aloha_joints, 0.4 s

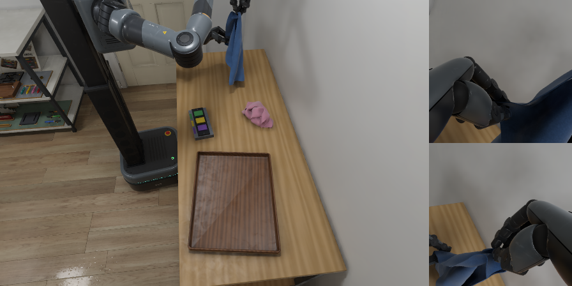R joints 63 60 -44 119 66 -79 44, 581 -92 421, 0 0 -100, 91 41 0, 0, tips 16 42 121, 24 55 124, 6 53 123, -14 43 56. L joints 3 5 -46 97 -69 -54 150, 566 -29 252, 80 -52 -30, -57 -81 -12, 0, tips 17 -38 124, 24 -51 125, 6 -47 124, -14 -42 56. Torso joints 766. Base. Camera 209 -1118 953, 14 57 -81, 97 -25 -1
[0.055, 0.084, -0.805, 1.690, -1.201, -0.941, 2.617, 0.00, 0.017, -0.038, 0.124, 0.024, -0.051, 0.125, 0.006, -0.047, 0.124, -0.014, -0.042, 0.056, 1.104, 1.053, -0.773, 2.074, 1.147, -1.385, 0.764, 0.00, 0.016, 0.042, 0.121, 0.024, 0.055, 0.124, 0.006, 0.053, 0.123, -0.014, 0.043, 0.056, 0.766, 0.000, 0.000, 0.000]

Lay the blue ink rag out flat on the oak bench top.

[0.145, 0.171, -0.778, 1.748, -0.986, -0.933, 2.353, 0.00, 0.022, -0.072, 0.108, 0.022, -0.032, 0.116, 0.006, -0.033, 0.115, -0.013, -0.042, 0.057, 1.119, 1.027, -0.781, 1.995, 1.159, -1.361, 0.693, 0.00, 0.020, 0.065, 0.110, 0.023, 0.042, 0.119, 0.006, 0.042, 0.117, -0.013, 0.042, 0.057, 0.765, 0.000, 0.000, 0.000]
